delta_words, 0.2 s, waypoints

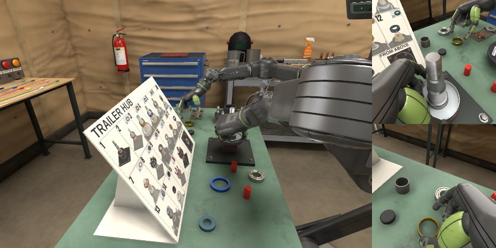R 6 380 884, -2 88 -48, -100 -1 3, 34, tips 15 14 124, 15 80 125, 6 44 74, -10 40 67, -22 39 60. L 148 349 644, 20 85 48, 92 1 -40, 53, tips 16 -1 124, 14 -94 125, 6 -45 63, -10 -43 56, -22 -42 51. Base. Camera 423, -1 43 90, 100 2 0

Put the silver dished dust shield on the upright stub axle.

R down 22 near 1 close 1t500499500i500500500m500500500r500500500l500500500 L up 7 tipaway 0 open 5t500503500i500496500m500500500r500500500l500500500 B500500500
